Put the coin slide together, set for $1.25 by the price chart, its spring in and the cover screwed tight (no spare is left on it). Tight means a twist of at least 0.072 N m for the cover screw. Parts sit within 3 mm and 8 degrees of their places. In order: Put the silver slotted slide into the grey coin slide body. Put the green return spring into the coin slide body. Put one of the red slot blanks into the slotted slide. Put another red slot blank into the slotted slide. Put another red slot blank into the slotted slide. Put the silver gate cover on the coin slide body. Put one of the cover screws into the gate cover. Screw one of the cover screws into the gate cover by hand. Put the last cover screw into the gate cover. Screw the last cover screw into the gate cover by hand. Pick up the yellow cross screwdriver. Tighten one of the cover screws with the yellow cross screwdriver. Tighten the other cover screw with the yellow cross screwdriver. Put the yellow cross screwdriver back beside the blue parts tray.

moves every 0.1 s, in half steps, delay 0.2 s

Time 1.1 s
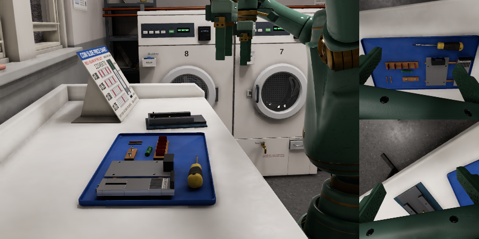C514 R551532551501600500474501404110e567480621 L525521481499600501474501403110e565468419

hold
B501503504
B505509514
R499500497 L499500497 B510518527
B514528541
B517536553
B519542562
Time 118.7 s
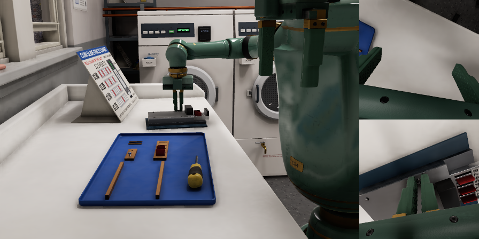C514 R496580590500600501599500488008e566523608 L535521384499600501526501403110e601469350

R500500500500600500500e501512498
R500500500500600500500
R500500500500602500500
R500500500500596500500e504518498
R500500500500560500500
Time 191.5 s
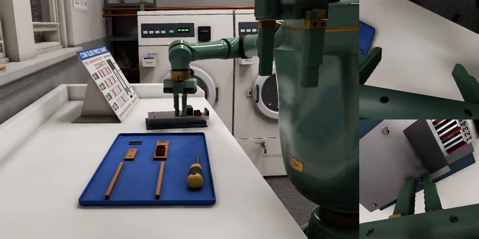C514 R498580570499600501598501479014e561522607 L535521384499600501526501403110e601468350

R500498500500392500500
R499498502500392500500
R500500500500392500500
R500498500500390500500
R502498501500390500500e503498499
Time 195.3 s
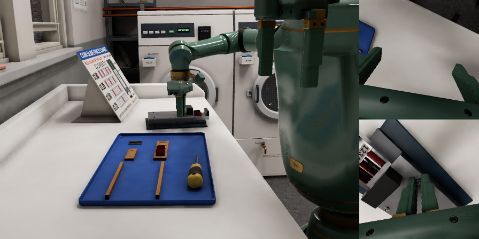C514 R498580571501600500452501412008e560516608 L535521384499600501526501403110e601469350

R503500499500600500500
R501500498500600500500
R501500498500598500500e500508500 Le500498500
R503500499500598500500
R503500499500598500500
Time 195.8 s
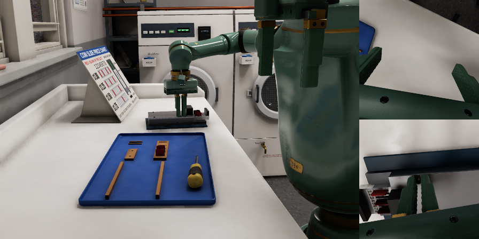C514 R498580571501600499402501482008e560517607 L535521384499600501526501403110e601469350

R502500501498598499500
R500500500498598499500e502508501 Le500498500
R500500500500600500500
R500500500500598500500
R503500499500598500500
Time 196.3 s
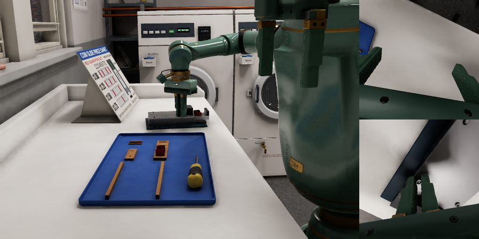C514 R498580571500600498418501558008e561518607 L535521384499600501526501403110e601468350

R503500499500598500500
R503500499500598500500e503510499 Le500500500
R503500499500598500500
R503500499500598500500
R503500499500598500500
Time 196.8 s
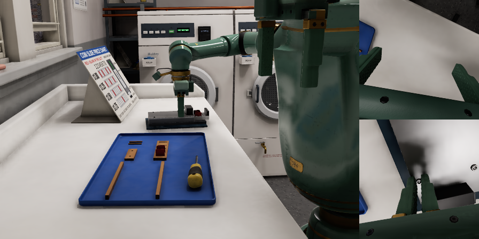C514 R499580571499600499494501600008e561519607 L535521384499600500526501403110e601468350

R503500499500600500500e501506498
R503500499498598499500
R503500499498598499500
R501500498498598499500e499510497
R501500498501598498500
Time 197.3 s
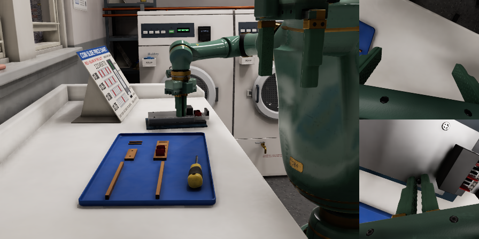C514 R499580571498600501579501561008e561521607 L535521384499600501526501403110e601468350

R501500498500598500500
R503500499500598500500
R502500501498598499500e501510498
R502500501498592499500
R502500501500560500500
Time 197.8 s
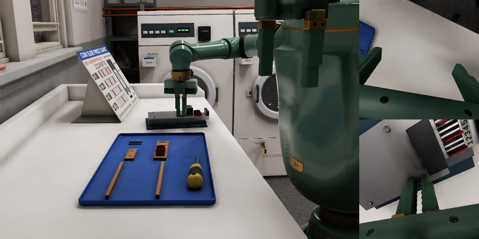C514 R499580570499600502597502477009e561522607 L535521384499600501526501403110e601468350

R500500500500524500500
hold
hold
R500500500500528500500
R500500500500558500500
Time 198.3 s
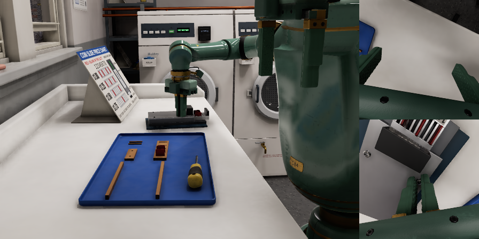C514 R499580570500600501578501437008e561523607 L535521384499600501526501403110e601468350

R500500500500572500500e503512499
R500500500500566500500
R500500500500542500500
hold
R502500501500504500500
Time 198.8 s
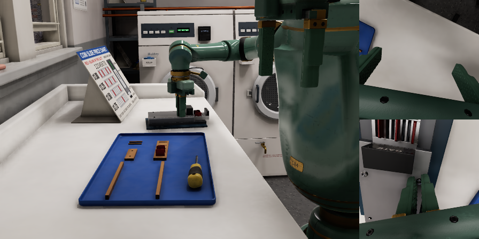C514 R498580570501600501548501412009e561525607 L535521384499600501526501403110e601468350

hold
hold
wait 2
R502500501500498500509
hold
R502500501500500500500
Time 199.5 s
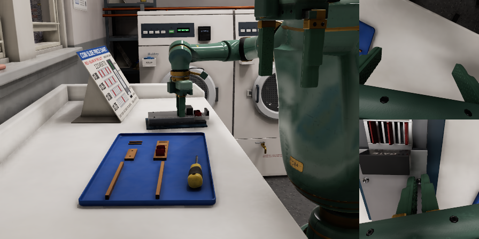C514 R498580570501600501536501407008e561525607 L535521384499600501526501403110e601468350

hold
hold
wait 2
L502498497
L504498491501500503500
L506498483504500505500
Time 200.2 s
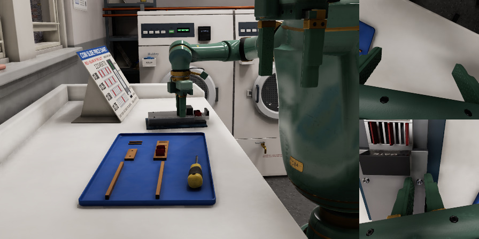C514 R498580571501600501537501407017e561525607 L535521384499600501526501403110e601468350

L509496475504500505500e530516491
L511496469505500508500e538514493
R500500500 L512498467506500509500e541522488
L514500464508502510500e541532484
L513504461510504511500e544540483
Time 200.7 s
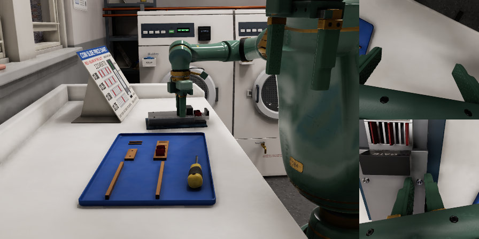C514 R498580571501600501537501407017e561525607 L537521378494600504525506403110e607472348

L512508463511508512500e545548482
L512512467512510515500e541556481
L508518472514514516500e535564479
L504524479515518517500e527570480
L498528489515524517500e516576479
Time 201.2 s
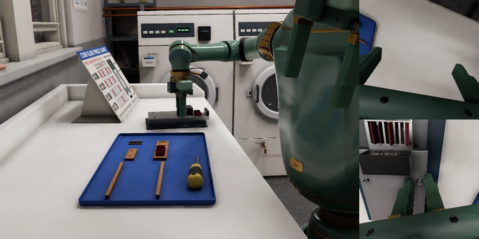C514 R498580571501600501537501407017e561525607 L540522369483597515518519403110e618483343

L490528501514528519500e500576481
L480530513511534519500e484580480
L469530525510538521500e470576480
L463528538509544520500
L458522551506548520500e438562486
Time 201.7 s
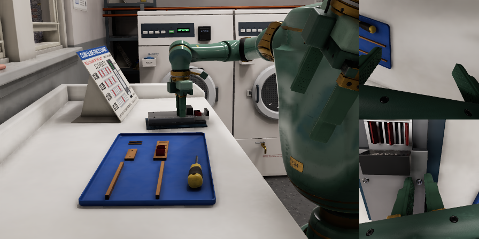C514 R498580571501600501537501407017e561525607 L538529368474591532493531405110e620504338

L453520565503552518500e424552489
L453514577500556519500e412536496
L456510586496558517500e404518502
L462508592491558513500e400504507
L468506594488558511500e400488512
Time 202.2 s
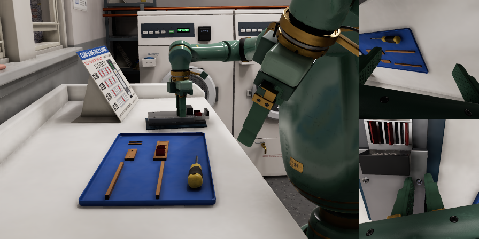C514 R498580570501600501537501407017e561525607 L526535385478585549442529424110e603519335

L475506591482556510500e400472519
L481504581477554509500e408460524
L489504569474550507500e417450530
L494506558472546506500e428438534
L497508546468542505500e438432536
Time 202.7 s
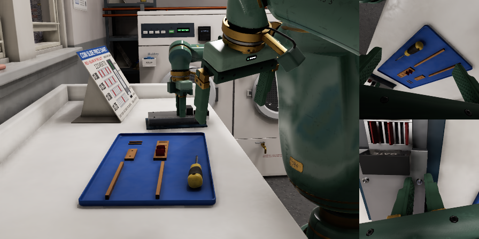C514 R498580571501600501537501407017e561525607 L520537408495591542410514459110e577514339

L497506534468538505500e450430537
L498506522469532504500e459434538
L497504512469526504500e469440537
L498500503472522503500e477442535
L498500499476518504500e486452529
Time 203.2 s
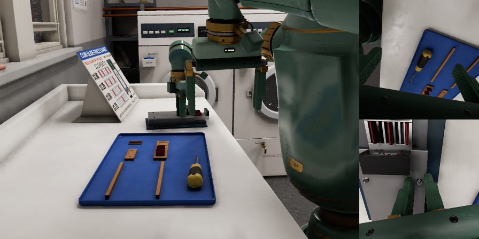C514 R498580571501600501537501407017e561525607 L520540417502599515400503491110e561498349

L498500496480514501500
L499500497483510501500e490468522
L499498497488506500500
L501498498494504501500
hold
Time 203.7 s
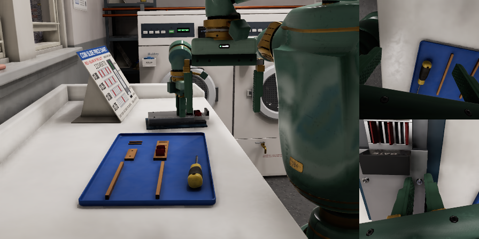C514 R498580571501600501537501407017e561525607 L519540416501600496400501504110e557486356

hold
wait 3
L501498498
hold
hold
L500502504500500500460
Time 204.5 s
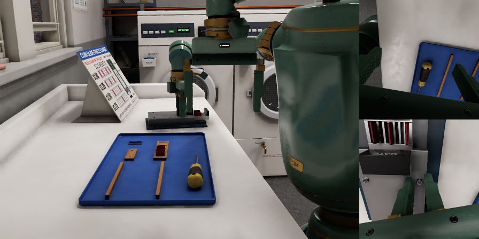C514 R498580571501600501537501407017e561525607 L519540416500600495400501505110e557485357

L495520526500500500460
L489540550500500500460
R500500500 L486550562500500500471
L483550563
L483550563
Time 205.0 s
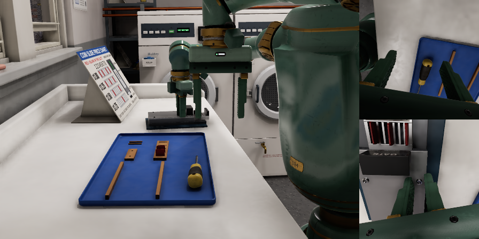C514 R498580570501600501537501407017e561525607 L518544421501600494400501505068e552486360

L484552566
L484552566
L484550566
L485550564
L485550564
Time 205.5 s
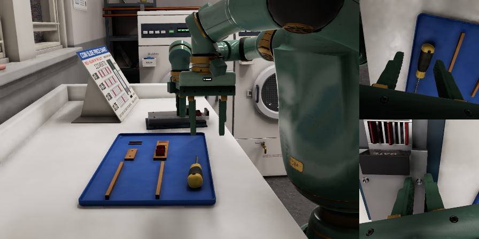C514 R498580570501600501537501407017e561525607 L513559439501600494400501505047e539492373

L485552564
L484552561
L487556549
L492554535
L497536519
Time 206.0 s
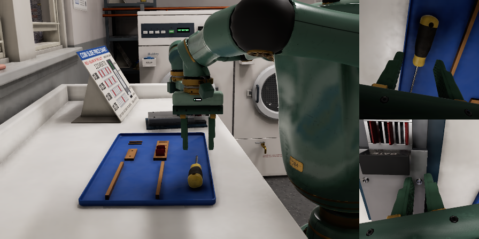C514 R498580570501600501537501407017e561525607 L509572455501600494400501505047e529501389

hold
hold
hold
L499518497
L499538497
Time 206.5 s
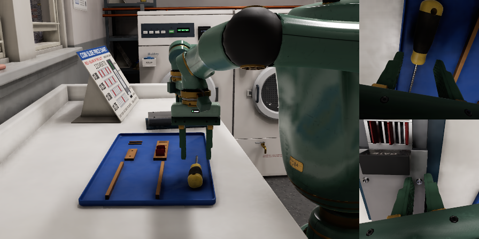C514 R498580570501600501537501407017e561525607 L509579459501600495400501505047e527506393

L500548496
L499544497499500502500
L501528498
hold
hold
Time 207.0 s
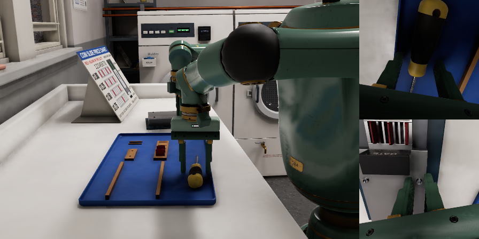C514 R498580570501600501537501407017e561525607 L508588458500600494400501505047e526512393

hold
L500498500500500500460
L500498500500500500460
L500498500500500500460
hold
hold
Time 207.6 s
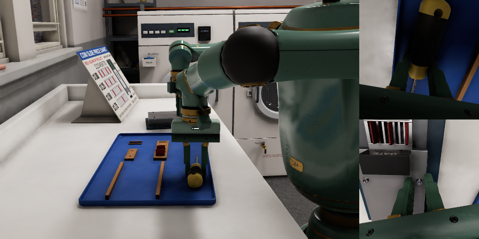C514 R498580570501600501537501407017e561525607 L508589458500600494400500505026e526513394

hold
L500478500
L499456502
L497444501
L499446502
L500466500
L500486500
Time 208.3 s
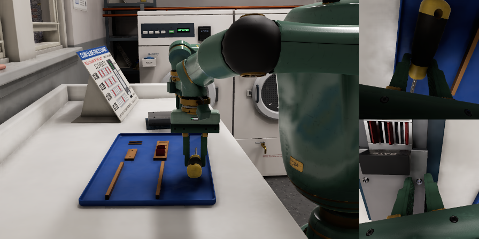C514 R498580570501600501537501407017e561525607 L508582458500600494400500505026e527508393

hold
hold
R498462499500490500537 L494486501497512512500
R497428493500480500500 L489472502493524522500
R498430477500474500500 L488464504491528525500
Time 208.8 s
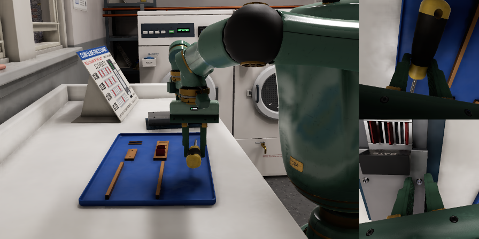C514 R498580570501600501537501407017e561525607 L508577458500600494400500505026e527505393

R498452463500470500500 L488468504490528527500
R494462453500468500500 L485470505492528528500
R495464452500468500500 L487472506492528528500
R497464453500470500500 L487470506492528528500
R496464455500470500500 L488472507490528527500
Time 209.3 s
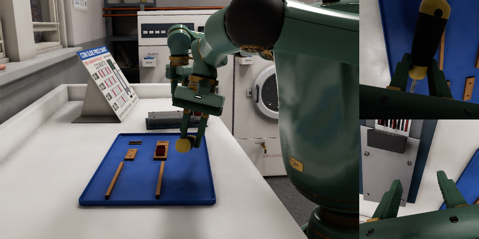C514 R497566564500600501557501418054e556520607 L504570459476597490406480529026e528499395

R494464453500470500500 L487474506491528525500
R494464453498470499500 L487476506493528526500
R497464453498470499500 L488476507493526526500
R497464453500468500500 L490478508492528528500
R497464453500468500500 L489480510490528527500
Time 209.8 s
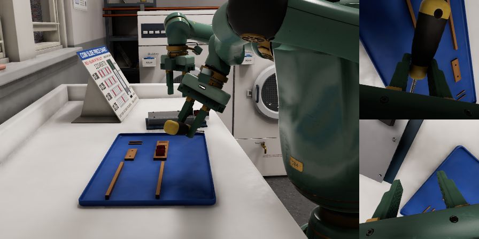C514 R496557552500600502577501437054e545513604 L500564460451587492424463553026e529496395

R496466455500470500500 L488480507492528528500
R498466456498470499500 L489480510492528528500
R498466456498470499500e471464479 L491482511492528528500
R496466455499470502500 L491484511490528527500
R494464453499470502500 L490484508491528525500
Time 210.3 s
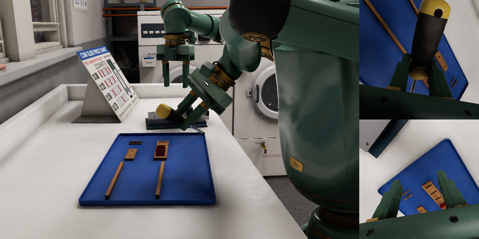C514 R495548540500600502592501460054e535506599 L497559462431572501451452572026e529496393

R496468450500470500500 L490484508493528526500
R495472449500472500500 L492484509492528528500
R495476449500472500500 L493486510492528528500
R496476450498472499500 L492488512493528526500
R496478450498472499500 L493488510493528526500
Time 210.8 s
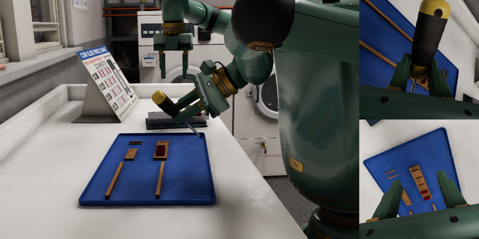C514 R494540527499600502599501487054e526496591 L494555464417554515483451585026e529499389

R496476447499474502500 L493488510492528528500
R498476448499474502500 L495488511492528528500
R496476450500472500500 L495490511492528528500
R495476452500472500500 L495490511491528525500
R494476451500472500500 L495492511491528525500
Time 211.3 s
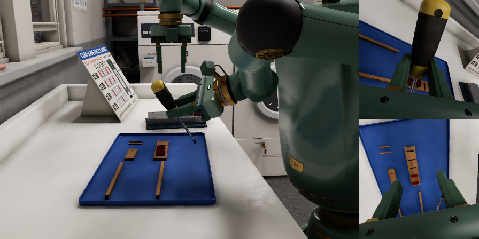C514 R493534514499600501599501511054e518489581 L491552467412535533516457589026e531501384

R495476449500472500500 L497492512492530528500
R496476450500472500500 L498492511492530528500
R496476450497474501500 L498492511492528528500
R495476452497474501500 L497492512493528526500e505490492
R495476452500472500500 L497494512493528526500e504488493
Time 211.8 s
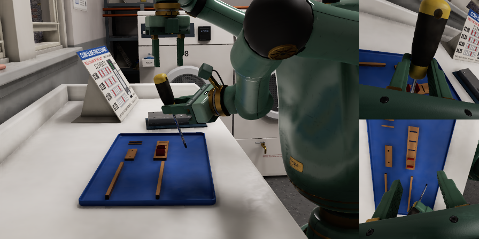C514 R491527501499600502593500536054e512483569 L489550470417518553548472583026e533501380

R495476449500472500500 L498494511490528527500e506502487
R496476450499472502500 L501494510490528527500e509522475
R497476453499474502500 L501496510491526525500e510532470
R498484470499484502500 L501496506496518517500e508524477
hold
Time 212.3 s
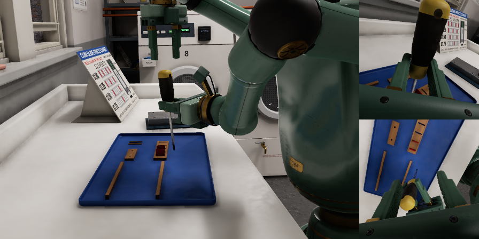C514 R490521488499600501581500558054e509478557 L488549473430504572571493570026e534502377

hold
R501498503500500500500
R502498501
hold
hold
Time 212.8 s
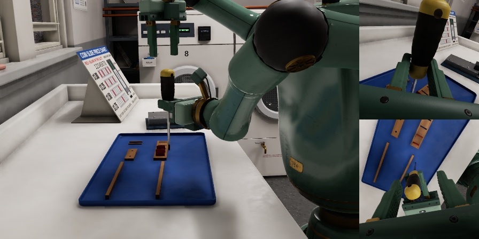C514 R489520484499600500577501564054e508476553 L488549474436501577577500564026e535505374

hold
L502498501
R502500501 L501498503
hold
hold
L501498498
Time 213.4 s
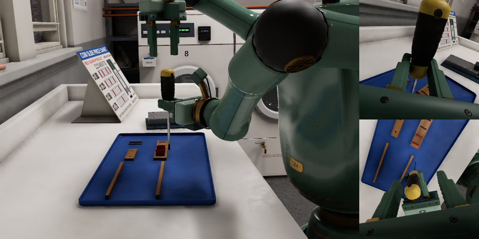C514 R489520485499600501577501564054e508476553 L488548474436501577577499564026e535505374

hold
R503502488
R507510467 L502498501
R510516447
R512518441
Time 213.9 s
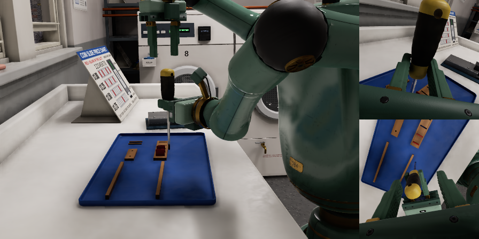C514 R489520483499600501577501564054e508476553 L488548474436501577577499564026e535505374

R509512456
R504506479
hold
hold
hold
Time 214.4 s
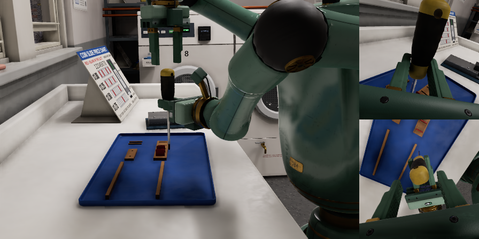C514 R491523473499600501577500564054e505477543 L488548474436501577577499564026e535505374

R504532500498502499500e495512508
R506564499497502498500
R504570500
R502556501
R502546501
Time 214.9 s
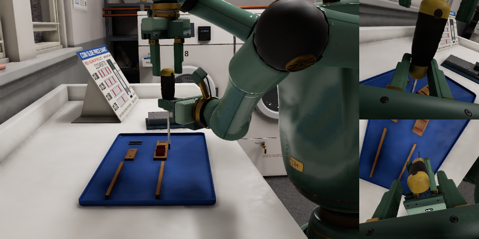C514 R492532472500600500577501563054e503480544 L488548474436501577577499564026e535504374

R503542499
R500526500
R500510500
hold
hold
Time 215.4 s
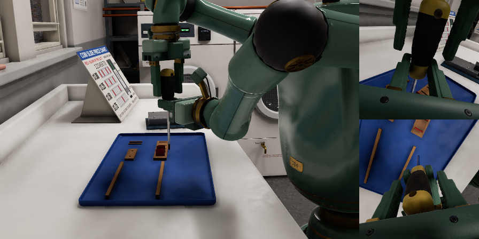C514 R491542472500600499577501563054e500487545 L488548474436501577577499564026e535505374

R502498501500500500460
R500498500500500500460
R500498500500500500464
hold
hold
